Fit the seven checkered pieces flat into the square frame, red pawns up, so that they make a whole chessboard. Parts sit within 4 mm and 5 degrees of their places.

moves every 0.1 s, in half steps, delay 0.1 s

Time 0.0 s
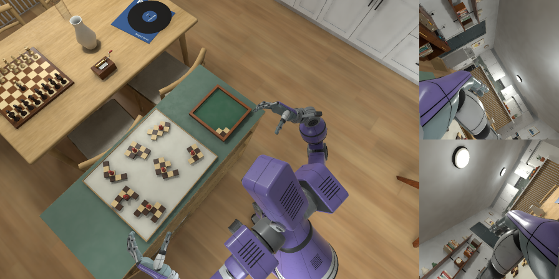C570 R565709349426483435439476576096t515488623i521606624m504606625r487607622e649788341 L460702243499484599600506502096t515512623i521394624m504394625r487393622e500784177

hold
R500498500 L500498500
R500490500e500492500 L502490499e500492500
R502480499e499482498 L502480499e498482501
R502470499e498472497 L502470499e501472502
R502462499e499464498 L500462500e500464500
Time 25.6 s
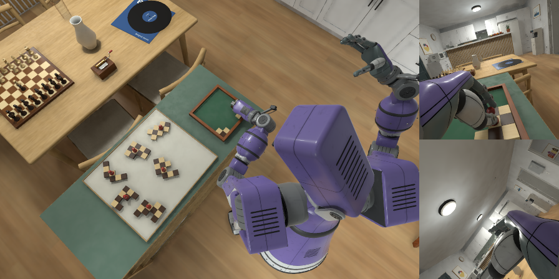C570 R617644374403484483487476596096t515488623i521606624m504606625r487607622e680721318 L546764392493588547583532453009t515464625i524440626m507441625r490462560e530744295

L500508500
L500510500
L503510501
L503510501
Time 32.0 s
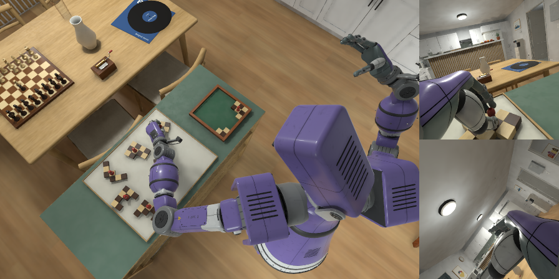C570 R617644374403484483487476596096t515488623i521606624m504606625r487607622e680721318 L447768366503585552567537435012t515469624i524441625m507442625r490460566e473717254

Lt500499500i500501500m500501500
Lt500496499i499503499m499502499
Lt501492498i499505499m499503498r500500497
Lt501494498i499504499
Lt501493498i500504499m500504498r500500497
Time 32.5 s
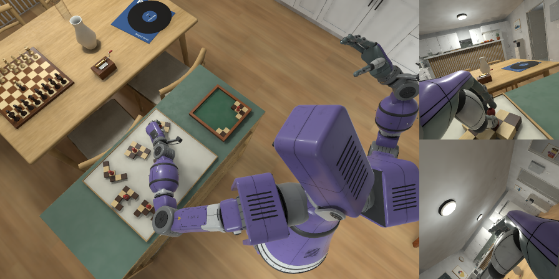C570 R617644374403484483487476596096t515488623i521606624m504606625r487607622e680721318 L447768366503585552567537435009t515467624i524442626m506444625r490460564e473717254

Lr500500497
Lt500493498
Li499504499r500500497
Lr500502499
hold
Lr500502499
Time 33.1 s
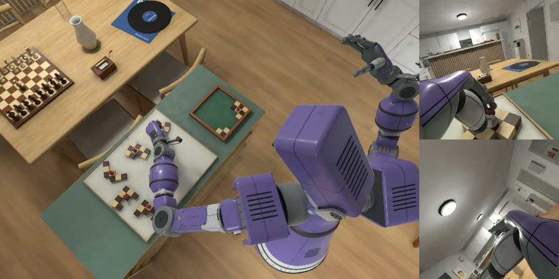C570 R617644374403484483487476596096t515488623i521606624m504606625r487607622e680721318 L447769366503585552567537435009t515467624i524442626m506444625r490462560e473717254

hold
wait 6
L500496500
L500488500e490484500
L500472500e483474497
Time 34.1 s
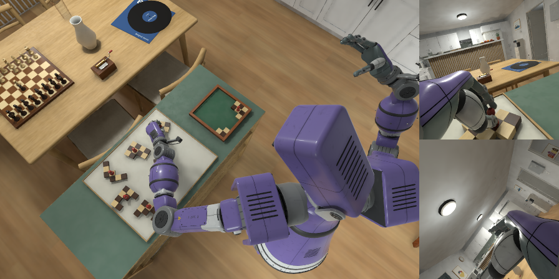C570 R617644374403484483487476596096t515488623i521606624m504606625r487607622e680721318 L447768366503585552567537435009t515467624i524442626m506444625r490463559e472716254

L501458502
L502450499
L500448500
L500458500500502500500
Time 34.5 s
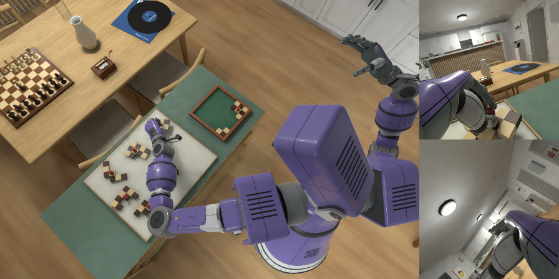C570 R617644374403484483487476596096t515488623i521606624m504606625r487607622e680721318 L447759366503585552567537435008t515467624i524443626m506444625r490463559e468709253

L500470500
L502484499
hold
hold
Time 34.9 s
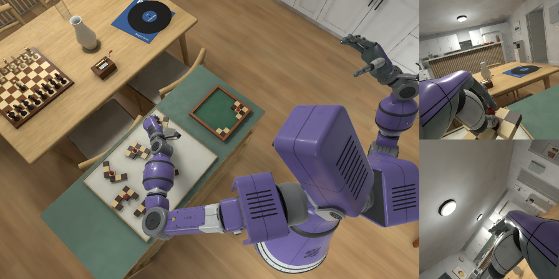C570 R617644374403484483487476596096t515488623i521606624m504606625r487607622e680721318 L447754366503585552566537435008t515467624i524443626m506444625r490463559e467706252

hold
hold
L504494502
L512488507500502500500
L530480519500506500500
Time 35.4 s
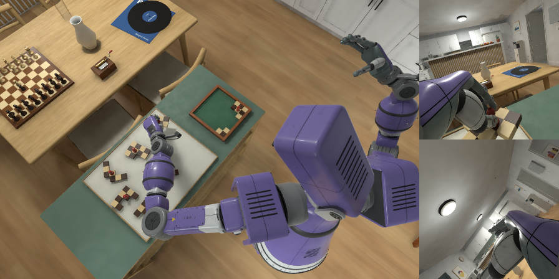C570 R617644374403484483487476596096t515488623i521606624m504606625r487607622e680721318 L448753367504585552566537435008t515467624i524443626m506444625r490463559e467705252

L553474532498512501500
L576480545498516501500
L591488552497518502500
L599498553497520502500
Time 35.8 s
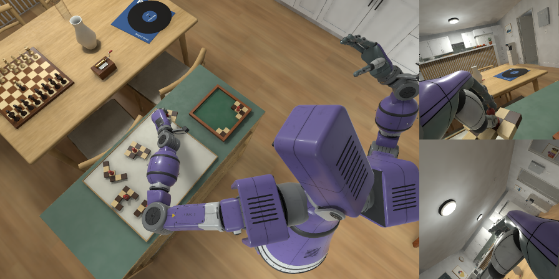C570 R617644374403484483487476596096t515488623i521606624m504606625r487607622e680721318 L462750375508586550559537428008t515467624i524443626m506444625r490463559e467708258

L602498554498520501500e516530552
L601500552498520501500
L600498555498520501500
L602498554497520502500
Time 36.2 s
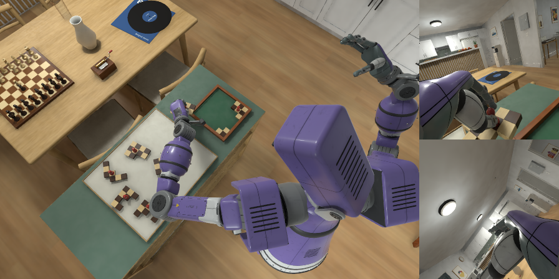C570 R617644374403484483487476596096t515488623i521606624m504606625r487607622e680721318 L484749386514587547547536420008t515467624i524443626m506444625r490463559e472715270

L603498551497520502500
L605498547498520501500
L602498547498520501500
L605498547499520503500
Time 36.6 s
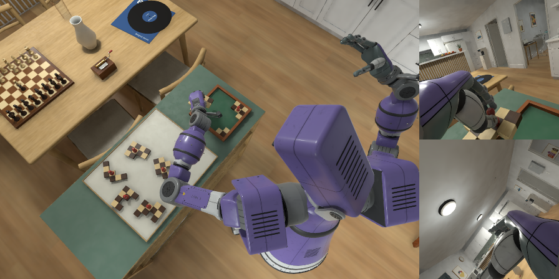C570 R617644374403484483487476596096t515488623i521606624m504606625r487607622e680721318 L505749396519588543535535413008t515467624i524443626m506444625r490463559e479721283

L605498547498520504500e541512567
L596502541497518502500e538506559
L584506535498516501500e537506550
L561518522500512500500
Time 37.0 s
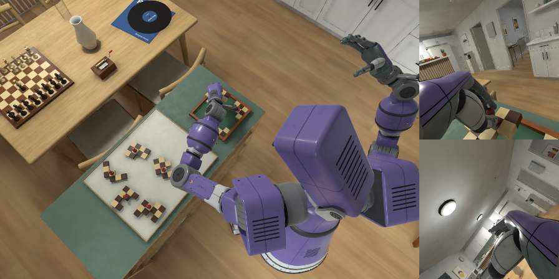C570 R617644374403484483487476596096t515488623i521606624m504606625r487607622e680721318 L525749405523589539523534409008t515467624i524443626m506444625r490463559e487723295

L535528512
L516538506500502500500
L504544502
L500542500
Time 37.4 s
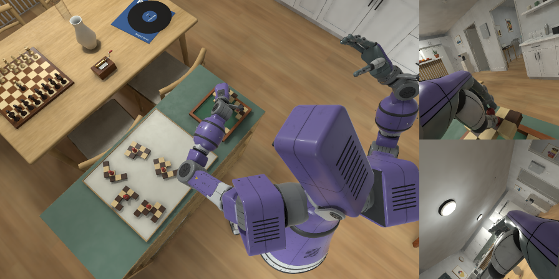C570 R617644374403484483487476596096t515488623i521606624m504606625r487607622e680721318 L530757406523589538520534408008t515467624i524443625m506444625r490463559e492726297

L500534500
L500522500
L497512499
L500504500
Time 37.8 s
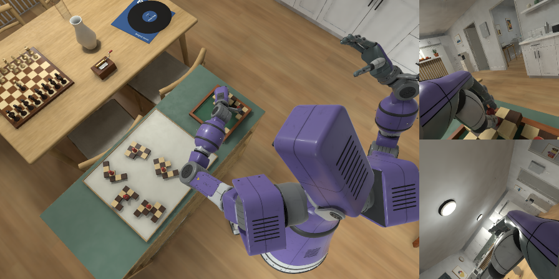C570 R617644374403484483487476596096t515488623i521606624m504606625r487607622e680721318 L530762406523589539520534408008t515467624i524443625m506444625r490463559e493727296

L500500500
hold
hold
L502504499499500503500
L502508499497500507500
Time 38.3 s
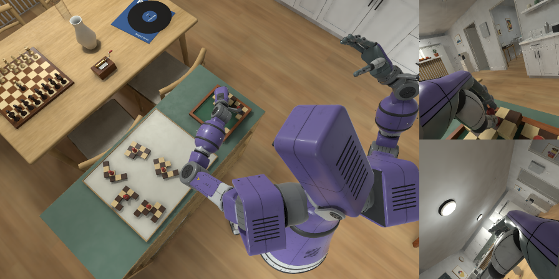C570 R617644374403484483487476596096t515488623i521606624m504606625r487607622e680721318 L530762406523589539520534408008t515467624i524443625m506444625r490463559e493728296

L502510499498500508500
L502506499499500506500
L502508499498500504500
L500506500
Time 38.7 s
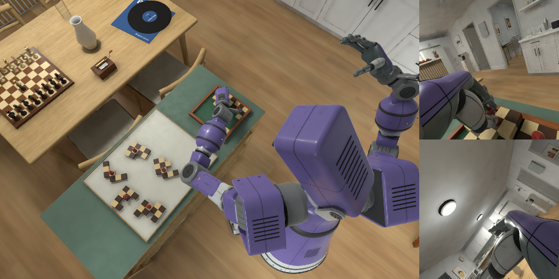C570 R617644374403484483487476596096t515488623i521606624m504606625r487607622e680721318 L530764406519591537519534408008t515467624i524443625m506444625r490463559e494728297

L498508501
L500510500
L502512499
L503508498
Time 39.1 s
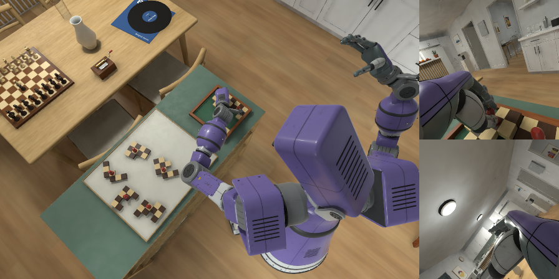C570 R617644374403484483487476596096t515488623i521606624m504606625r487607622e680721318 L530766406519591537518534408008t515467624i524443625m506444625r490463559e495729297

L503506501
L503504501
L501504502
L500504500
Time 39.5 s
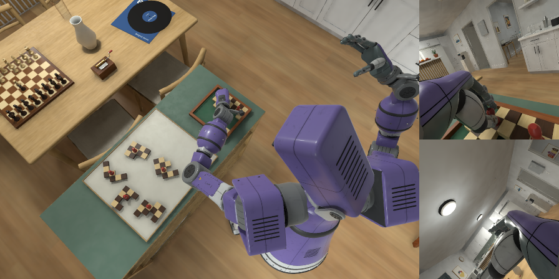C570 R617644374403484483487476596096t515488623i521606624m504606625r487607622e680721318 L531767406519591537518534408008t515467624i524443625m506444625r490463559e496729296

L500504500
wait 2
L500500500t500495499i499502499m500503499
L500498500t500498500i500501500m500501500
Lt500501500i500499500m500499500
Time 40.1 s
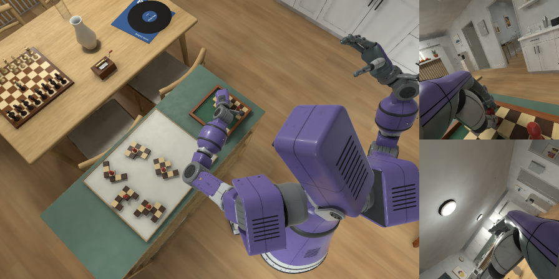C570 R617644374403484483487476596096t515488623i521606624m504606625r487607622e680721318 L531768406519591537518534408008t515467624i524443625m506444625r490463559e496729296

L500496500t500501500i500499500m500499500
L500490500t500502500i500498500m500498500
L500480500t500502500i500497500m500497500
L496462498t500506500i500493500m500493500r500500501
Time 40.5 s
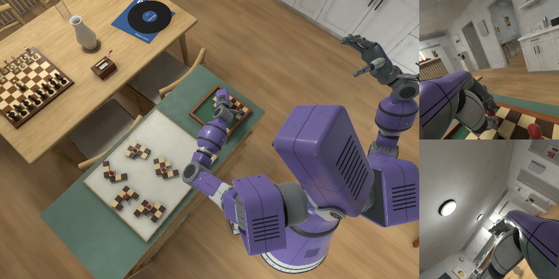C570 R617644374403484483487476596096t515488623i521606624m504606625r487607622e680721318 L531766406519591537518534408014t515470624i524440626m506441625r490463559e495729297

L490448492500502500500t500508500i500491500m500490500r500499504
L474444476498504501500t500506500r500498506e453464488
L459452461494508502500t500501500e437456475
L436468442491512504500r500498503e425448454
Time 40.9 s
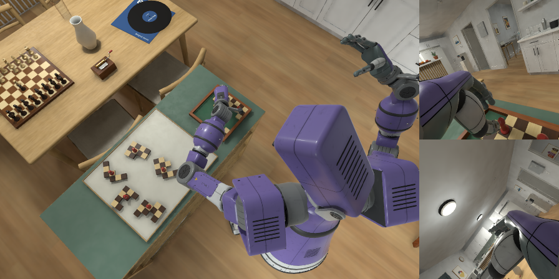C570 R617644374403484483487476596096t515488623i521606624m504606625r487607622e680721318 L526755402519592536516533407030t515476624i524431626m506431625r490461564e487723294

L424488428489514505500r500499502e422446439
L419494420490516507500
L419500417489516505500
L418500415490516507500
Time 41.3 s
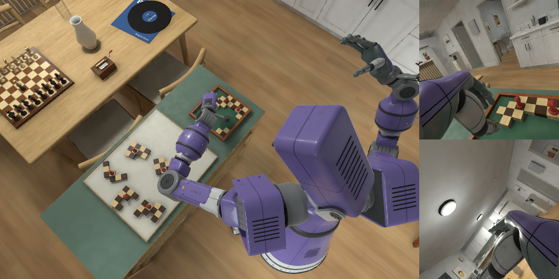C570 R617644374403484483487476596096t515488623i521606624m504606625r487607622e680721318 L510753386518595527505527404029t515475624i524431626m506431625r490460566e472711281

L419502413490516507500
L420502412490516507500
L421502413490516507500
L427502414490516507500
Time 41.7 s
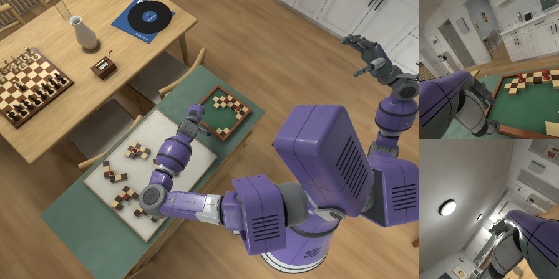C570 R617644374403484483487476596096t515488623i521606624m504606625r487607622e680721318 L494753368515597520493521402029t515475624i524431626m506431625r490460566e462695266

L429502413490516507500
L431500414490514507500
L429500410491514508500
L432502408491516508500
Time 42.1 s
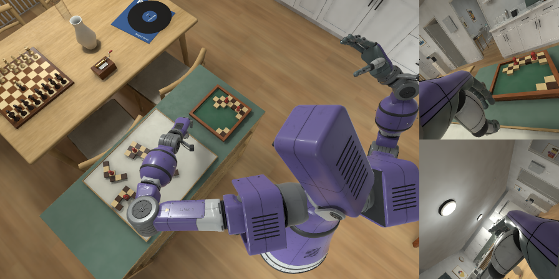C570 R617644374403484483487476596096t515488623i521606624m504606625r487607622e680721318 L480754350512599512482514403029t515475624i524431626m506431625r490460566e460679254

L435500411491516508500
L437500415491516508500
L436500410491516508500
L440506412493516507500
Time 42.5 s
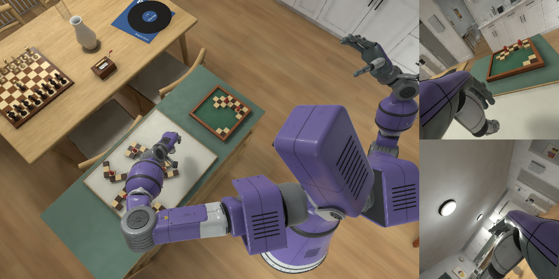C570 R617644374403484483487476596096t515488623i521606624m504606625r487607622e680721318 L466754332506600505470507405029t515475624i524431626m506431625r490460566e461666246

L441512414494516509500
L451526425494514509500
L463536438495510506500
L475534459496508505500
